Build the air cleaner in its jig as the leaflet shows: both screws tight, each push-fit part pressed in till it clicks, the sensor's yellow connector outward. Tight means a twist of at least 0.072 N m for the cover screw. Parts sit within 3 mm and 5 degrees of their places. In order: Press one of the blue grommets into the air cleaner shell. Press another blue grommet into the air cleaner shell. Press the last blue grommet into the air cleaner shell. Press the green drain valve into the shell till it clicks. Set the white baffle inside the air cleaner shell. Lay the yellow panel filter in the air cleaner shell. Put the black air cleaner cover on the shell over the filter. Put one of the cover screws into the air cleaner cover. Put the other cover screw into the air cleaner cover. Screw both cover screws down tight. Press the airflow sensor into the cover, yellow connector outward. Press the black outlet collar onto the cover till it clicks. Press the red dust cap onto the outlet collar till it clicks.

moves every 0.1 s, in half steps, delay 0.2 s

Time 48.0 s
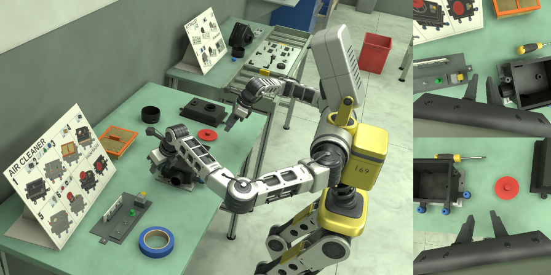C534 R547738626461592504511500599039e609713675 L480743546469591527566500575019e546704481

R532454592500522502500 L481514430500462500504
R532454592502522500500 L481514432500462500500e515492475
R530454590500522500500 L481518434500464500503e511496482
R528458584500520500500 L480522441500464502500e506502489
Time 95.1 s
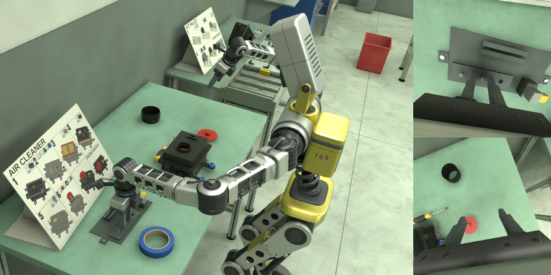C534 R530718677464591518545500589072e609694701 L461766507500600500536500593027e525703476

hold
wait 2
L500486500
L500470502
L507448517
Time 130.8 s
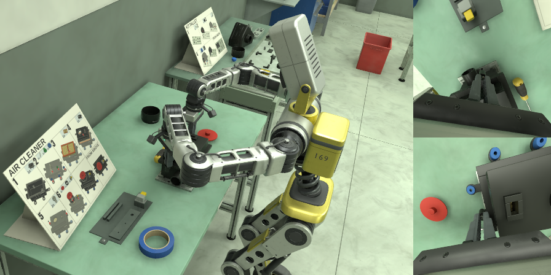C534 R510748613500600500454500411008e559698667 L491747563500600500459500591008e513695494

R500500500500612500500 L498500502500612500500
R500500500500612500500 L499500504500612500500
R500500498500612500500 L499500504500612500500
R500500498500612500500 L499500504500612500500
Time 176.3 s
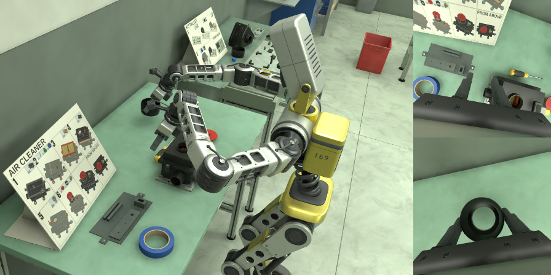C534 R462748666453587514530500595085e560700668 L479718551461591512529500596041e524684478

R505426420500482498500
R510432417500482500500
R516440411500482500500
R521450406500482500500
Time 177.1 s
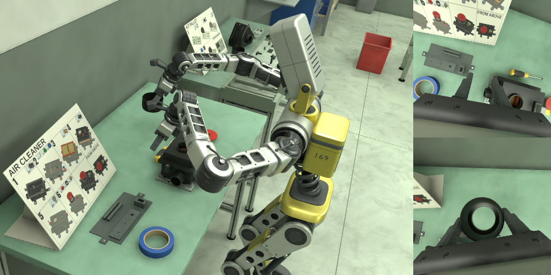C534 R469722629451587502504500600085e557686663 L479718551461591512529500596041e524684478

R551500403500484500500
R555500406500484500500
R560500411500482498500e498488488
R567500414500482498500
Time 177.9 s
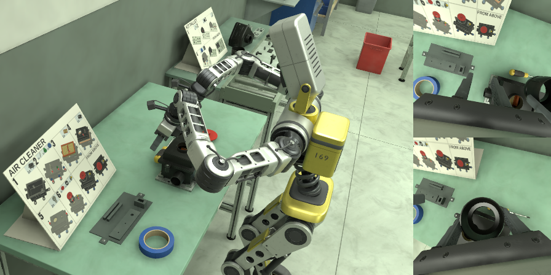C534 R494721589452587490478499598085e555681657 L479718551461591512529500596041e524684478

R531532470498488498500
R510530488
R500518500500498500500
hold
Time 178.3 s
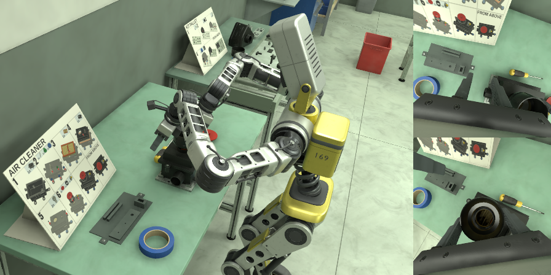C534 R503726579453587484468500595085e554683655 L479718551461591512529500596041e524684478

hold
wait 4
R500498502
hold
hold
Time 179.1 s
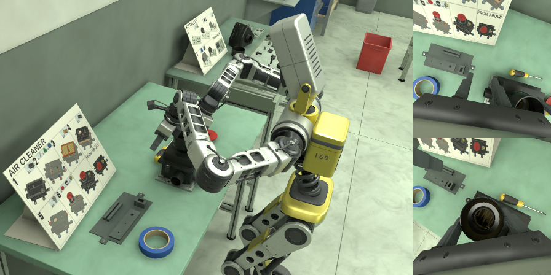C534 R503728579453587485468500595085e554684655 L479718551461591512529500596041e524684478

hold
R500506498500498498500
R499514496
R500516498
R500514500
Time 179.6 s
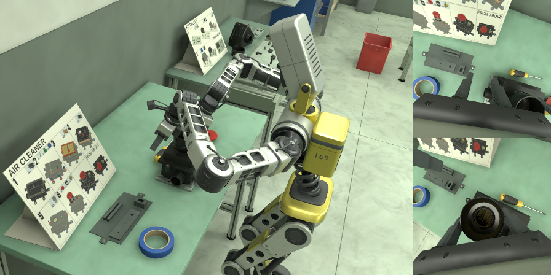C534 R503728579454587484468500595085e554684655 L479718551461591512529500596041e524684478

R500510500
R500508500
hold
hold
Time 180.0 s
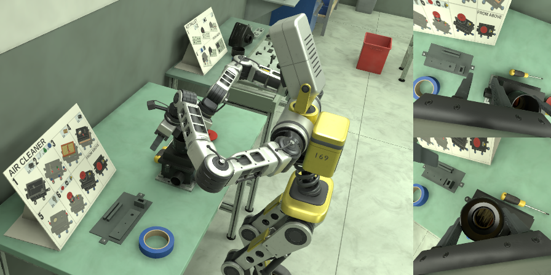C534 R503731579454587484467500594085e554686655 L479718551461591512529500596041e524684478

hold
R500504500
R500510500
R500516500
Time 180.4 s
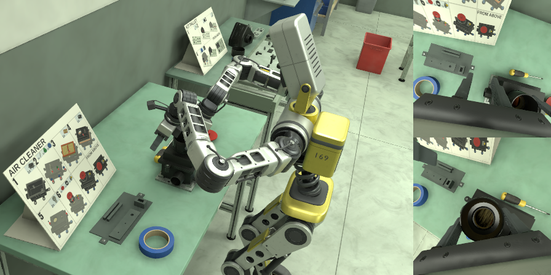C534 R503732579454587484467500594085e554686655 L479718551461591512529500596041e524684478

R500518500
R500524500
R500528500
R500528500
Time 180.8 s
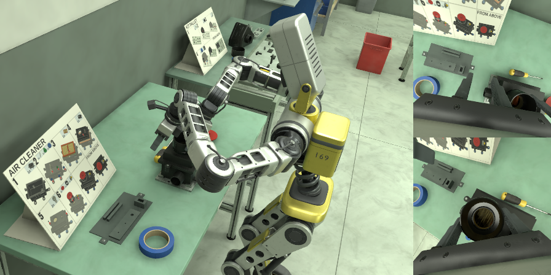C534 R503733579453587484467500595085e554687655 L480718551461591512530500596041e524684478

hold
R500514498
R500502498
R500500498
hold
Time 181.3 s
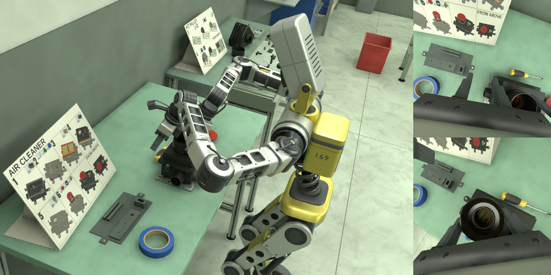C534 R503733579453587484467500595085e554687655 L479718551461591512529500596041e524684478

hold
hold
R500500500500500498519
hold
hold
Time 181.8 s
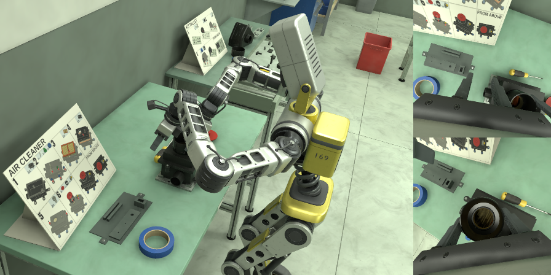C534 R503733579453587484468500595085e554687655 L479718551461591512529500596041e524684478

hold
hold
hold
R507490503
R513476506
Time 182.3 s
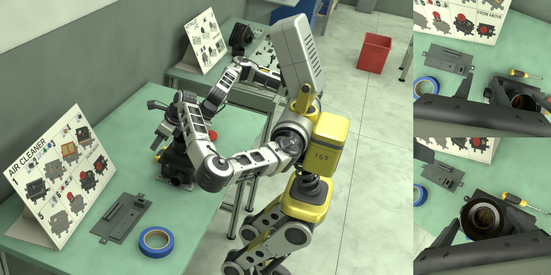C534 R503733579454587484468501595104e554687655 L479718551461591512529500596041e524684478

R523454514
R532440528502504500500
R537446556502510498500
R538460582502514498500
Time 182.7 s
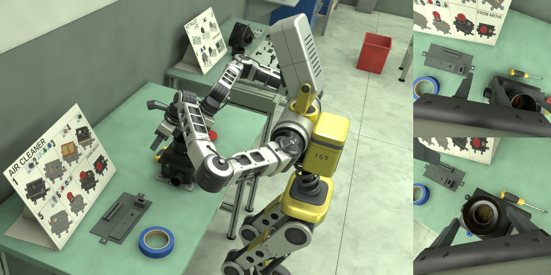C534 R506727580454587484468501595104e555684657 L479718551461591512530500596041e524684478

R539476598501516496500e551482576
R540490602501516496500
R542500602501516496500
R542506602501516496493
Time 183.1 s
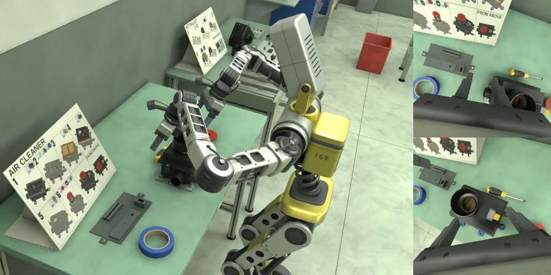C534 R514718596454588489476500597104e563679670 L479718551461591512530500596041e524684478

R542518602501518496500
R541530598501518496488
R538544592501518496500
R535558585501518496483
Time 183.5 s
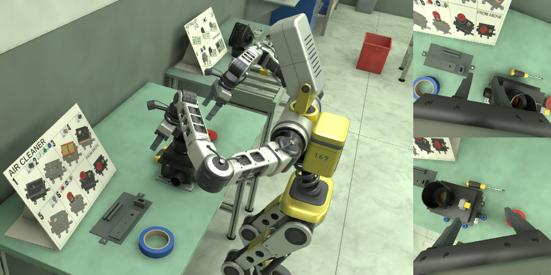C534 R523719618455589495488500599097e578681686 L479718551461591512530500596041e524684478

R531572576499518496500
R527582566500518498483e563538531
R523586559502516498500
R518586552501516496494
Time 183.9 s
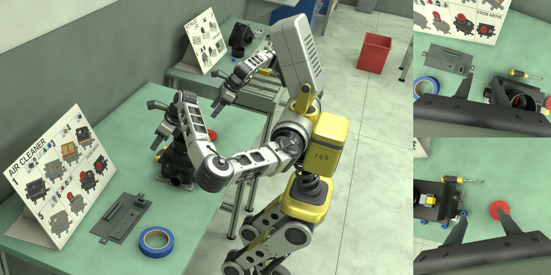C534 R531731637457590500502500600068e594690697 L479718551461591512530500596041e524684478

R506584542499514496500
R495578529500514498500
R489558516500510500500
R489536506500506500500
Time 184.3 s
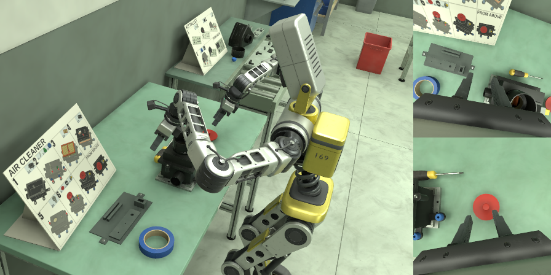C534 R535750648459591505514500599045e603698700 L479718551461591512530500596041e524684478

R494516501
R498504500
hold
hold
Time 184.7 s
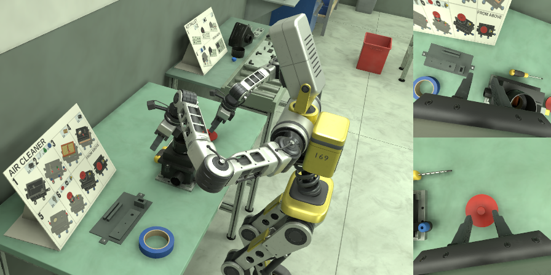C534 R533759650460591507519500598045e602702700 L479718551461591512529500596041e524684478

R494506499
R487514498502500500500
R485524499
R484530501e485504495
R486528503e489504496
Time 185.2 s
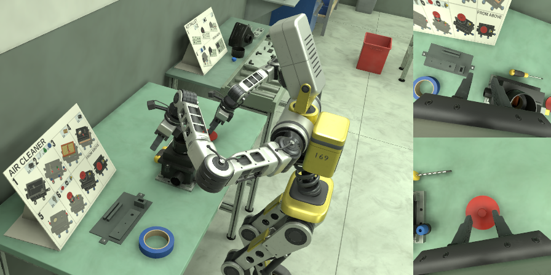C534 R531761650460591508519500598045e601703699 L479718551461591512529500596041e524684478

R490518502
R496510501
hold
hold
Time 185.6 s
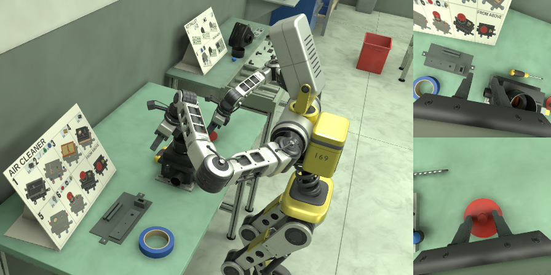C534 R528766650460591508519499598045e598704698 L479718551461591512529500596041e524684478

R500500500500500500460
R500500500500500500460
R500500500500500500460
R500500500500500500490
R500500500500500500490
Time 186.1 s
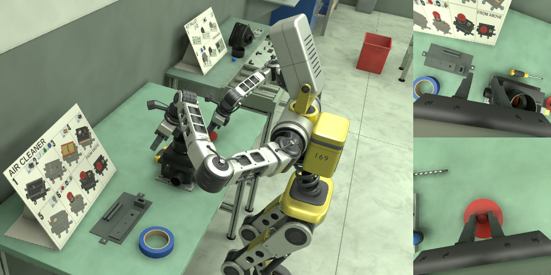C534 R528766650460591508519499598021e598704698 L479718551461591512529500596041e524684478

R500500500500500500490
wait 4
R500488500
R500470498
R496444491500498500500
R492424479500494500500
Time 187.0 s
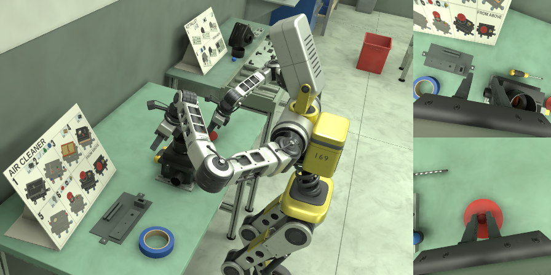C534 R528766650460591508519500598020e598704698 L479718551461591512529500596041e524684478

R487412466500488500500
R485406456500486500500
R483402452500484498500e462450483
R482402450500484498500e459446477
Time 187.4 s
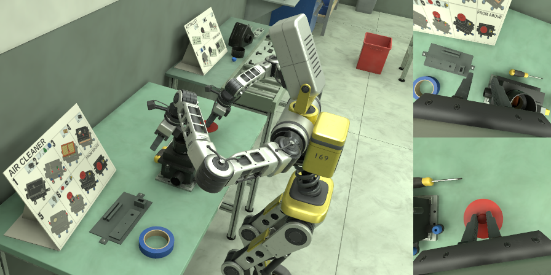C534 R527750646459591506514500599020e595698698 L479718551461591512529500596041e524684478

R482406447500484500500e458450473
R478412441500484500500
R474422430500484500500
R470436418500484500500
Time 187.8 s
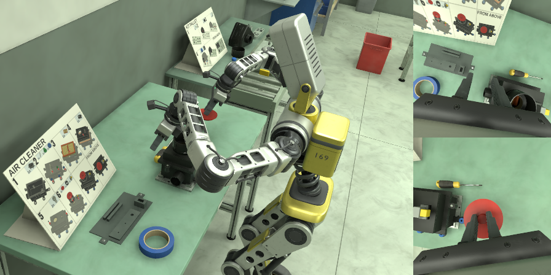C534 R523729635460591501502500600020e586687693 L479718551461591512529500596041e524684478

R466458407500484500500
R464478399498484500500
R464492397498484502500
R464498397498484502500
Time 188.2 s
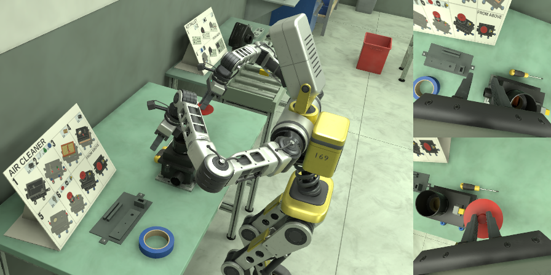C534 R517716618460592497490499600020e573679681 L479718551461591512529500596041e524684478

R464502395500484502500
R464504397500484500500
R468510408498484500500
R473520424498486502500
